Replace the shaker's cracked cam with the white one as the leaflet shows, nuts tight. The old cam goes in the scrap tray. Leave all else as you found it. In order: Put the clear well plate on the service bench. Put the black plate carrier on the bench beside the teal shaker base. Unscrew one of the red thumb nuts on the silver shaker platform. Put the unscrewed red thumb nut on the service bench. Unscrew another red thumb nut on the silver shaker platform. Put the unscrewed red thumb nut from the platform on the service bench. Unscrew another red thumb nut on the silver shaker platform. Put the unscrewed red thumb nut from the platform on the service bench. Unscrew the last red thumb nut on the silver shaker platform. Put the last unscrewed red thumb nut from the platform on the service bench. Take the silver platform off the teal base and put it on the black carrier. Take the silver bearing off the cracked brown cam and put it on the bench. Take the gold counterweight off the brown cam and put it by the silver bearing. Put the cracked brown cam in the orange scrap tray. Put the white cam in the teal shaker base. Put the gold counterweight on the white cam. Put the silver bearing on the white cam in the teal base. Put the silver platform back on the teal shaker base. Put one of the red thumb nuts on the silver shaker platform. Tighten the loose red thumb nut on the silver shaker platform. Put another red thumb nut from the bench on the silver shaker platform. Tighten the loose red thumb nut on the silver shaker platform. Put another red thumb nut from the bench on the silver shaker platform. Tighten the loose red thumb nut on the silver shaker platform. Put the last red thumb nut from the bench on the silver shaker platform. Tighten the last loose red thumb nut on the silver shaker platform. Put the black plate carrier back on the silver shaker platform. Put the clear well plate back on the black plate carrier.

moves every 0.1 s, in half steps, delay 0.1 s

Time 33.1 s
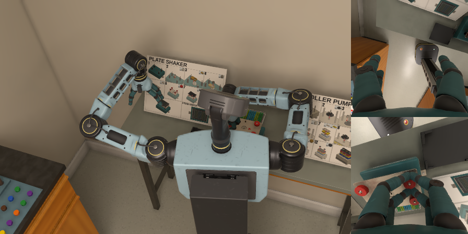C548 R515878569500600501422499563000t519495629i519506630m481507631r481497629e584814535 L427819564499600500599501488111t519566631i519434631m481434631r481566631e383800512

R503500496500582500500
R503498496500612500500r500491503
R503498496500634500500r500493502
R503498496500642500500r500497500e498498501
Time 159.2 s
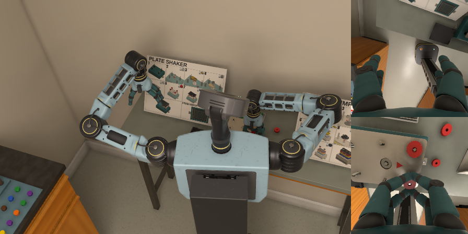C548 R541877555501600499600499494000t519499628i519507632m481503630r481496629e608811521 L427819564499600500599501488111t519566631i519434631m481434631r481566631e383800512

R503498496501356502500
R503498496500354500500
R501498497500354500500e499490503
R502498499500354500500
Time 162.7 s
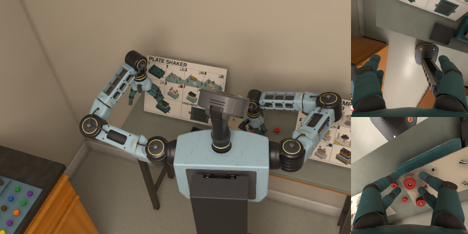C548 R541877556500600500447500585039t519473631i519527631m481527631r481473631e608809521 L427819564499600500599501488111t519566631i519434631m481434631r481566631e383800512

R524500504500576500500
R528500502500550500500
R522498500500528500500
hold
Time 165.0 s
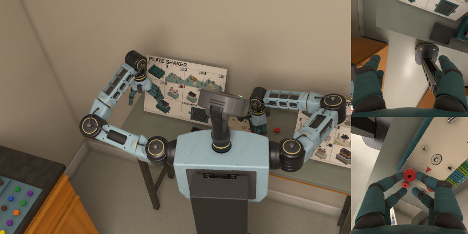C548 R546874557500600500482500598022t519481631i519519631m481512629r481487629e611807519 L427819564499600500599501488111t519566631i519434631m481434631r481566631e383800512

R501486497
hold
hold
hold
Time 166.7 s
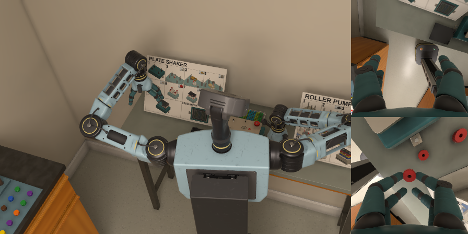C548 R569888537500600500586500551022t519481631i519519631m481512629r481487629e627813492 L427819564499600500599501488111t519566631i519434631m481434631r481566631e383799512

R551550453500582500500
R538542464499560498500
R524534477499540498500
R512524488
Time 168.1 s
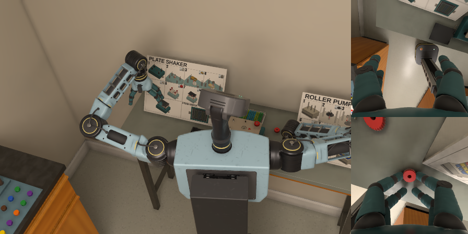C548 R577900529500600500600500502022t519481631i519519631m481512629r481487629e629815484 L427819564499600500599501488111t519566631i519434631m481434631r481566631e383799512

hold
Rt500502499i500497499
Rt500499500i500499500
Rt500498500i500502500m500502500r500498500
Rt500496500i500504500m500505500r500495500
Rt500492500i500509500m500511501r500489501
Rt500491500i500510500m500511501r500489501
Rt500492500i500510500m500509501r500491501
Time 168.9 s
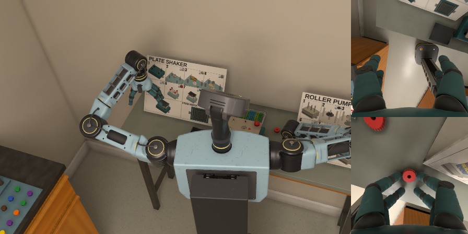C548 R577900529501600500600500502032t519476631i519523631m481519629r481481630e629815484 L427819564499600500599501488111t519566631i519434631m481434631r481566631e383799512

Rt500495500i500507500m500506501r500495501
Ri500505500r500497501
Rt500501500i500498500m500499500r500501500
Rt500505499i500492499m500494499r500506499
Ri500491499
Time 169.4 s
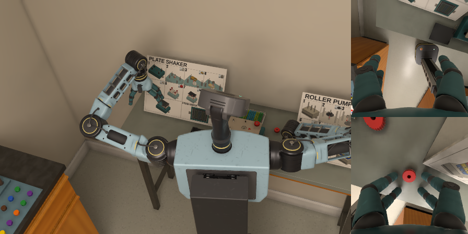C548 R577900529500600499600500502046t519470631i519531631m481526630r481474631e629815484 L427819564499600500599501488111t519566631i519434631m481434631r481566631e383799512

hold
Rt500500501i500502501m500505501r500495501
R499496498
R499484498500504500500t500499501
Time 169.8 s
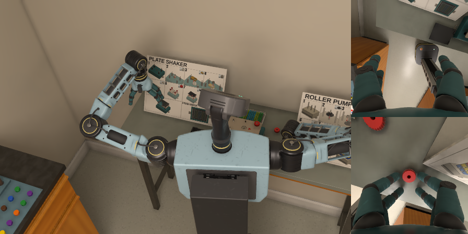C548 R577900529500600499600500502034t519474630i519524630m481522630r481477630e629815484 L427819564499600500599501488111t519566631i519434631m481434631r481566631e383799512

R496470502500510500500
R490456512500532500500
R482446522500560500500
R472448538500594500500
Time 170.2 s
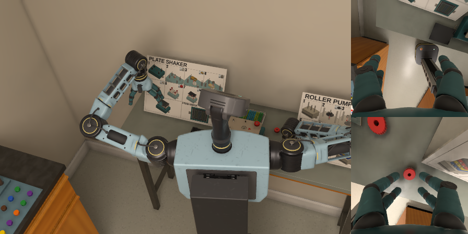C548 R576896530500600500600500496038t519473631i519527631m481526631r481474631e629815484 L427819564499600500599501488111t519566631i519434631m481434631r481566631e383799512

R464454549500618500500e485494556
R460462555500632500500e480496565
R458464556500638500500e477494567
R458464556500640500500
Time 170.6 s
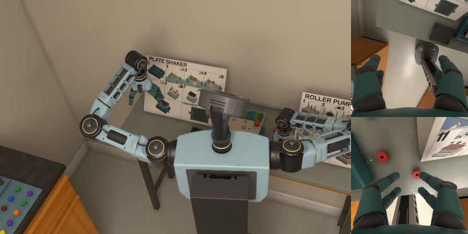C548 R571888537500600499579499439038t519473631i519527631m481526631r481473631e627814492 L427819564499600500599501488111t519566631i519434631m481434631r481566631e383800512

R460464555500640500500
R460464555500640500500
R458464556502640499500
R456462557502640499500e463496560
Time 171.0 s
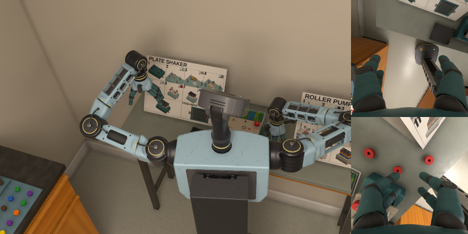C548 R563882547500600499509499400038t519473631i519527631m481526631r481473631e623814502 L427819564499600500599501488111t519566631i519434631m481434631r481566631e383800512

R456464557502640499500e460492559
R458464556501640502500
R460464555501640502500
R460464555502640499500
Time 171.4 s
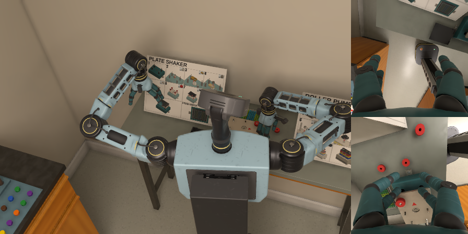C548 R555876558500600499433499426038t519473631i519527631m481526631r481473631e616813512 L427819564499600500599501488111t519566631i519434631m481434631r481566631e383800512

R462468554502638499500
R465478548502624499500
R471488541501602502500
R482500527501568502500
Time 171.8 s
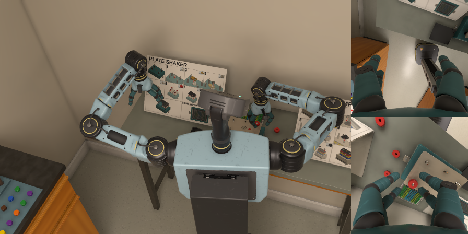C548 R549870568500600500400500497038t519473631i519527631m481526631r481473631e609812520 L427819564499600500599501488111t519566631i519434631m481434631r481566631e383800512

R491508513501538502500
R497508504503516501500
hold
R501500497502502499500
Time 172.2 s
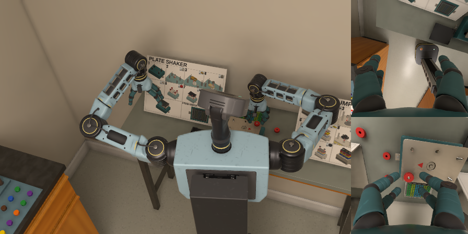C548 R546871572500600500404500528038t519473631i519527631m481526631r481473631e606813523 L427819564499600500599501488111t519566631i519434631m481434631r481566631e383800512

hold
hold
hold
hold
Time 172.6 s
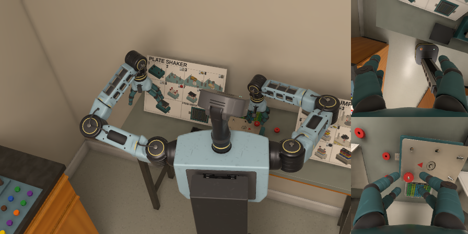C548 R546871572500600500404500528038t519473631i519527631m481526631r481473631e606813523 L427819564499600500599501488111t519566631i519434631m481434631r481566631e383800512

hold
R503498496
hold
hold
R504500498
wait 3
R501506497t500505500i500495500m500496500r500505500
R501514497
R501526497t500505500i500495500m500496500r500505500
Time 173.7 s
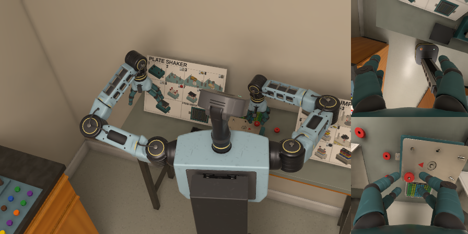C548 R547872572500600501404500528034t519475631i519525631m481525631r481475631e606813522 L427819564499600500599501488111t519566631i519434631m481434631r481566631e383800512

R501534497t500504500i500495500m500496500r500505500e496508502
R501530497t500501500i500497500m500498500r500502500
R501522497t500504499i500493498m500493499r500507498
Rt500501500i500498500m500498500r500502500
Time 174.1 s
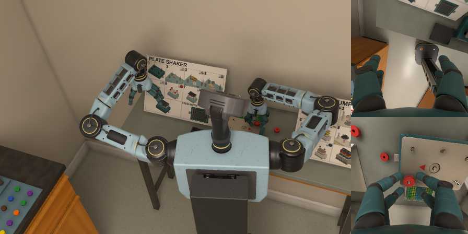C548 R547877572500600500404500528024t519480631i519519631m481520631r481481631e606815523 L427819564499600500599501488111t519566631i519434631m481434631r481566631e383800512

Rt500504499i500494498m500494498r500506498
Rt500501500i500499500m500499500r500501500
Rt500499501i500502501m500501501r500498501
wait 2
Rt500505500i500496500m500496500r500504500
Ri500495500m500495500
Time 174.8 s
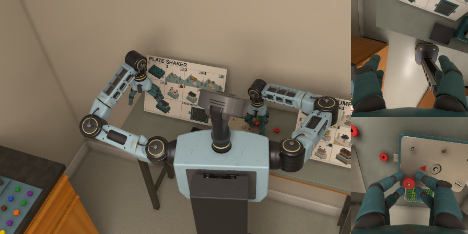C548 R547878572500600500404500528022t519481631i519519631m481519631r481482631e606815523 L427819564499600500599501488111t519566631i519434631m481434631r481566631e383800512

Rt500506500i500495500m500495500r500505500
Rt500506500i500495500m500495500r500505500
Rt500506500i500495500m500495500r500504500
Rt500506500i500495500m500495500r500505500
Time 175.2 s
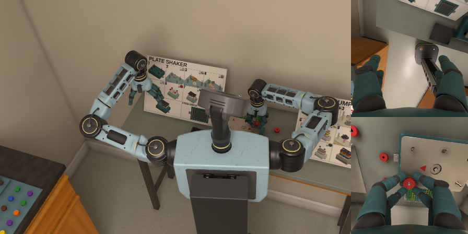C548 R547878572500600500404500528010t519487631i519513631m481513631r481487631e606815523 L427819564499600500599501488111t519566631i519434631m481434631r481566631e383800512

Rt500506500i500495500m500495500r500505500
Rt500501499i500495500m500495500
Rt500499499i500495500m500495500r500505500
R501500497t500509496i500490495m500490495r500510495
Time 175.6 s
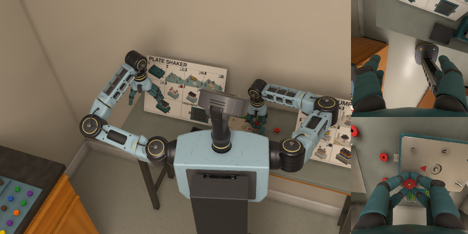C548 R547878572500600500404500528000t519493632i519508631m481508631r481492631e606815523 L427819564499600500599501488111t519566631i519434631m481434631r481566631e383800512

Rt500520490i500475484m500475484r500525484
Rt500529482i500464470m500463470r500537470
Rt500529480i500462466m500462467r500538467
hold
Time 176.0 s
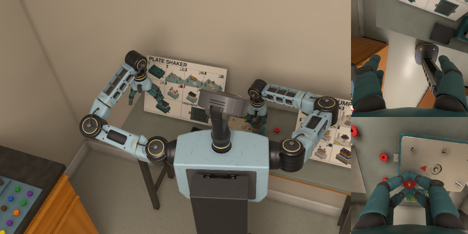C548 R547878572500600500404500529000t519498629i519504630m481505630r481495630e606815523 L427819564499600500599501488111t519566631i519434631m481434631r481566631e383800512

R501498497500498500500t499526481i500462466m500462466r500538466
R501498497500492500500t499527480i500462465m500462465r500539465
R501498497500480500500t499525482i500464469m500464469r500536469
R501498497500460500500
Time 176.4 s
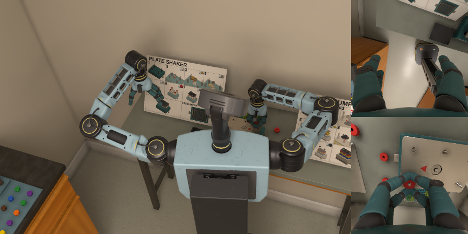C548 R547878572500600500403500526000t519498629i519505630m481504630r481495630e606815523 L427819564499600500599501488111t519566631i519434631m481434631r481566631e383800512

R501498497500436500500t500525483
R501498497500406500500t500523484
R501498497500380500500t500524482i500461465m500462466r500538466
R501498497500366500500t499527479i500458459m500459460r500541460
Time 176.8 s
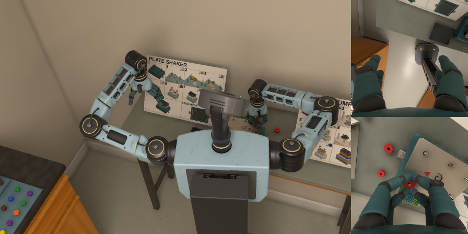C548 R547878571500600500401500486000t519499628i519506630m481504630r481495630e606815523 L427819564499600500599501488111t519566631i519434631m481434631r481566631e383800512

R501498497500360500500t499530475i500455452m500457454r500543454
R501498497500358500500t499531473i500454448m500456450r500544450e497488504
R500498496500358500500m500456451
R500498496500358500500r500544451
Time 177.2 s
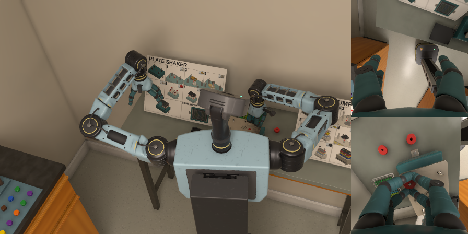C548 R546878571500600500451500413000t519500627i519507631m481504630r481495630e606814523 L427819564499600500599501488111t519566631i519434631m481434631r481566631e383800512

R500498496500358500500t499530475
R501498497501358502500i500453447
R501498497501358502500
R501498497500358500500
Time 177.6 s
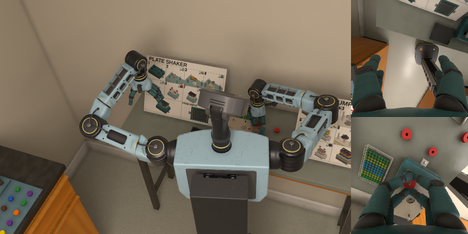C548 R547878570500600499522499402000t519500627i519508632m481504630r481495630e606813523 L427819564499600500599501488111t519566631i519434631m481434631r481566631e383800512

R501498497500358500500
R501498497500358500500
R501500497500358500500e497490504
R501500497500358500500
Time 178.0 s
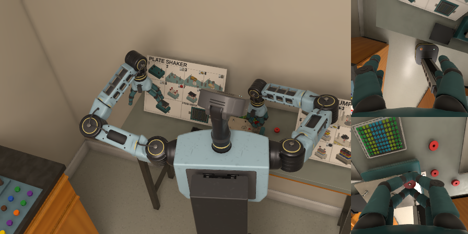C548 R547878570500600499592499460000t519501627i519508632m481504630r481495630e605813523 L427819564499600500599501488111t519566631i519434631m481434631r481566631e383800512

R501500497500358500500
R501498497500360500500
R501498497501360502500
R501500497501358502500
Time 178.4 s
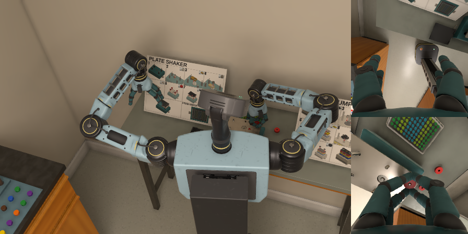C548 R548878570501600500595499531000t519501627i519508632m481504630r481495630e605812523 L427819564499600500599501488111t519566631i519434631m481434631r481566631e383800512

R501500497500358500500
R501498497500358500500
R501498497500358500500e495490504
R501498497500358500500
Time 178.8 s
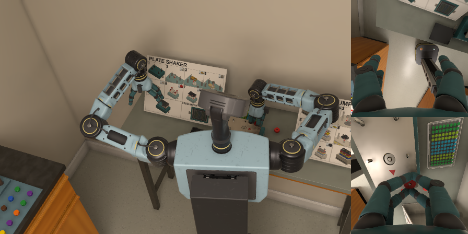C548 R548878571500600501532499595000t519501627i519508632m481504630r481495630e606812523 L427819564499600500599501488111t519566631i519434631m481434631r481566631e383800512

R501498497500358500500
R501498497500358500500
R501500497499366498500
R501500497499404498500
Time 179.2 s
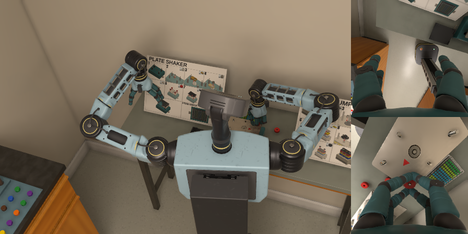C548 R548878572500600501460499592000t519501627i519508632m481504630r481495630e606811523 L427819564499600500599501488111t519566631i519434631m481434631r481566631e383800512

hold
R501500497500482500500
Rt499527479i500454453m500459457r500542457
Rt499529475i500452446m500456451r500544451
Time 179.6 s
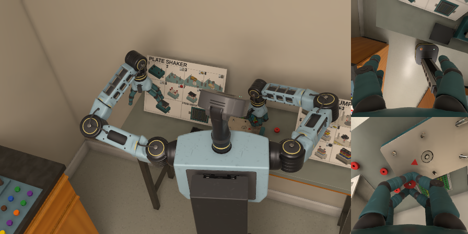C548 R547878572500600500433500574000t519501627i519508632m481504630r481495630e605811523 L427819564499600500599501488111t519566631i519434631m481434631r481566631e383800512

Rt500526480i500455455m500459459r500541459
R501500497500504500500t500523482i500457460m500462464r500539464
R499498498500506500500t500510493i500472480m500477483r500524483
R499498498500518500500t499493502i500496496m500500498r500501498
R501498497500534500500t499485505i500507500m500509501r500492501
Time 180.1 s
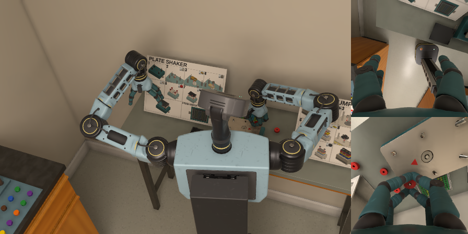C548 R547878572500600500434500575000t519501626i519506631m481504630r481495630e605811523 L427819564499600500599501488111t519566631i519434631m481434631r481566631e383800512

R501498497500564500500
R501500497500598500500t500489504i500509502m500507502
R501500497502624499500t500496501i500505501r500496501
R501500497502638499500t500499500i500502501e500496500
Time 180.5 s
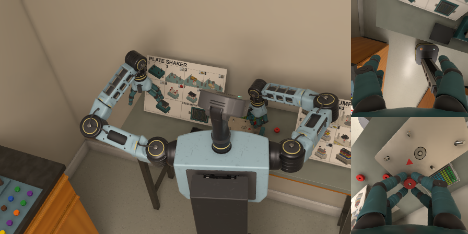C548 R548878572500600500470500595011t519486631i519513631m481512631r481488630e605811523 L427819564499600500599501488111t519566631i519434631m481434631r481566631e383800512

R501498497502644499500
R501498497501644502500
R501498497501644502500
R501500497501644502500
